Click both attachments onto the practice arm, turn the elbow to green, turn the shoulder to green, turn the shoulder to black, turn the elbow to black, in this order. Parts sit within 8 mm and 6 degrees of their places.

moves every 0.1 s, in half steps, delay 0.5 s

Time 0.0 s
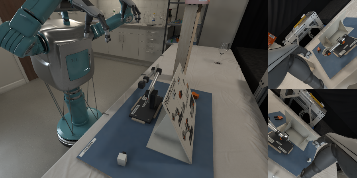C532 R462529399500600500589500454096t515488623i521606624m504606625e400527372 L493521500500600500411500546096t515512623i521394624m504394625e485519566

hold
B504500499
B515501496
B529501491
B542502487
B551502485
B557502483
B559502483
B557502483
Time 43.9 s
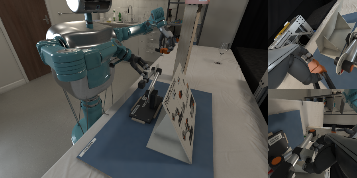C532 R517582428565570470542500591052t516513624i521580625m505580625e450541354 L552561474499600500433500574045t516482624i521423625m505422625e528541559

R486480509
R481472510
R478466511e497464505
R477464510e495464504
R480470503
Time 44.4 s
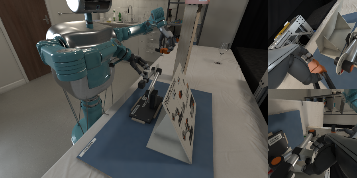C532 R517581428565570470542500591055t516512624i521582625m505581625e450541354 L553561474499600500433500574045t516482624i521423625m505422625e528541559

R486478493500502500500
R484484474500504500500
R476488454502506501500 Lt503459485i499529491
R468490436502506501500
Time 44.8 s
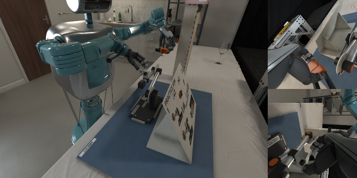C532 R513575430565570470542500591055t516512624i521582625m505581625e450536354 L553561474499600500433500574045t516482624i521423625m505422625e528541559

R463494424499506502500
R458494415499506502500
R457494410
R461496414500504500500e387508466
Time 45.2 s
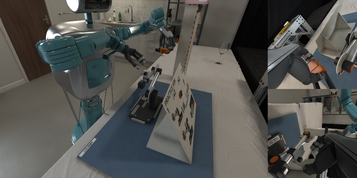C532 R509570427564570469544500590055t516512624i521582625m505581625e447532353 L553561474499600500433500574045t516482624i521423625m505422625e527541559

R466500422500506500500
R471502429501506503500
R475504431499506502500
R477506432500506500500
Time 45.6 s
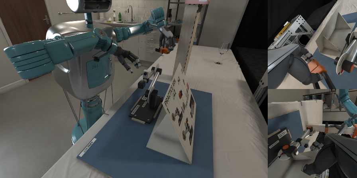C532 R501569411563571467547500588055t516512624i521582625m505581625e429533343 L553561474499600500433500574045t516483624i521423625m505422625e527541559

R480510429500506500500
R484514426500506500500
R489514425500506500500
R493516427499506502500
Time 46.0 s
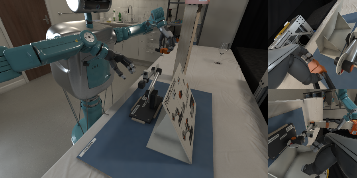C532 R494569394561571465550500587055t516512624i521582625m505581625e407536337 L553561474499600500433500574045t516483624i521423625m505422625e527541559

R494518429499506502500
R497518428500506500500
R497520427500506500500
R499524423498506499500
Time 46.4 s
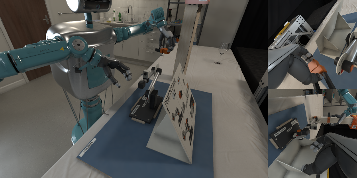C532 R490571379560571462554499584055t516512624i521582625m505581625e391541337 L552561474499600500433500574045t516483624i521423625m505422625e527541559

R502528422498506499500
R504528428500506500500
R504526435
R504526444500504500500
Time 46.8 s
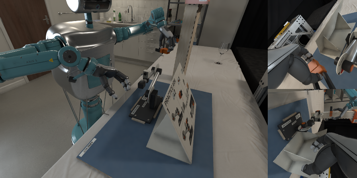C532 R489575363558571460557500582055t516512624i521582625m505581625e382544339 L552561474499600500433500574045t516483624i521423625m505422625e527541559

R504524453
R504520462499504502500
R505514469
R502510479
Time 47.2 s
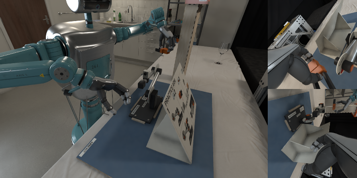C532 R489580348557571458560500580055t516512624i521582625m505581625e378546340 L552561474499600500433500574045t516483624i521423625m505422625e527541559

R501506485
hold
hold
hold
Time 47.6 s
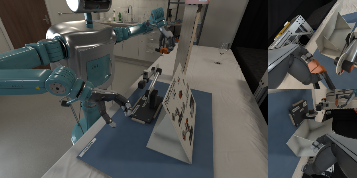C532 R490585338555571456562500578055t516512624i521582625m505581625e379547340 L552561474499600500433500574045t516483624i521423625m505422625e527541559

R500500500 B499497501
B495490502
B489479505
L496498498501500498500 B484468508
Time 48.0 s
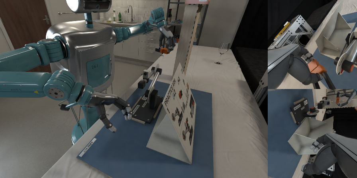C532 R490586335555571456562500578055t516512624i521582625m505581625e379548339 L553561474499600500433500574045t516483624i521423625m505422625e527541559

B479459510
Lt502459486 B476452511
L498498499 B474447513
B472444514
B472443514
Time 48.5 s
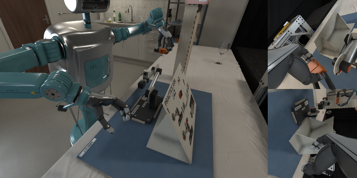C532 R487586334555571456562500579055t516512624i521582625m505581625e376548337 L549561473499600500432500574045t516482624i521423625m505422625e522541557

B473445513
B475450512
B478456511
Lt505458485m500515496 B482464509
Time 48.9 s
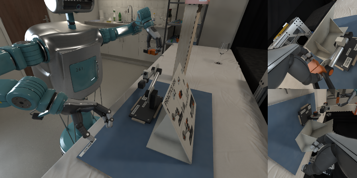C532 R472586325557571458559500581055t516512624i521582625m505581625e361548324 L529561466500600500430500571045t514483624i521423625m505422625e500541550

B486473506
B492483504
hold
hold
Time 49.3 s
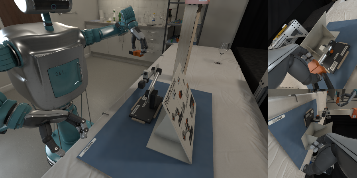C532 R453586312559571461555500583055t516512624i521582625m505581625e341548305 L503561456500600500427500568045t514483624i521423625m505422625e469541537

hold
hold
hold
hold
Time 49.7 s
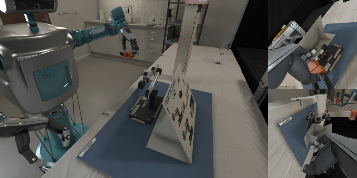C532 R446586307560571462554500584055t516512624i521582625m505581625e335548300 L493561451500600500425500567045t514483624i521423625m504422625e460540533

hold
hold
L499500497500498500500t506461487i500527493m500514496
L500502496500494500500t505465490i500524494m500513497
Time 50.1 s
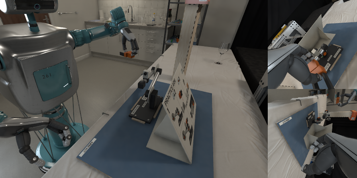C532 R446586307559571462554500584055t516512624i521582625m505581625e336548300 L494561452500600500425500567045t514483624i521423625m504422625e460541534

L500502491500490500500t505468491i499522495m500511497
L502502488500488500500t503470492i499520495
L502502483500484500500t503471493i499519496m500510498
L502502479500480500500t502473493m500509498
L501502476500476500500t502473494i499518496
